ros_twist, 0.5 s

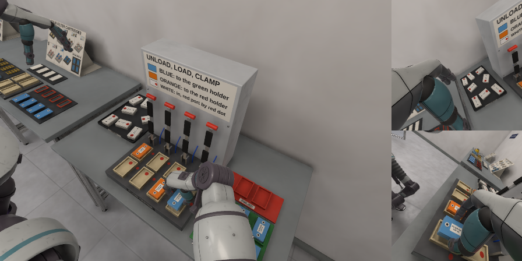R 522 -336 69, 1 2 -100, 3 100 2, 45, tips 21 25 153, 30 90 155, 6 92 154. L 556 271 441, 0 0 -100, -100 0 0, 119, tips 21 14 152, 30 -130 154, 6 -130 154. Base. Camera 224 -557 795, 62 35 -70, 54 -84 6

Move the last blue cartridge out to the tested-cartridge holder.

right_twist: {linear: {x: 0.005, y: -0.232, z: -0.046}, angular: {x: 0.00, y: 0.00, z: 0.00}}
right_gripper: {position: 0.031}
right_thumb: {thumb_x: 0.000, thumb_y: 0.000, thumb_z: 0.000}
right_index: {index_x: 0.000, index_y: 0.000, index_z: 0.000}
right_middle: {middle_x: 0.000, middle_y: 0.000, middle_z: 0.000}
left_twist: {linear: {x: 0.000, y: 0.000, z: 0.000}, angular: {x: 0.00, y: 0.00, z: 0.00}}
left_gripper: {position: 0.119}
left_thumb: {thumb_x: 0.000, thumb_y: 0.000, thumb_z: 0.000}
left_index: {index_x: 0.000, index_y: 0.000, index_z: 0.000}
left_middle: {middle_x: 0.000, middle_y: 0.000, middle_z: 0.000}
cmd_vel: {linear: {x: 0.000, y: 0.000}, angular: {z: 0.000}}
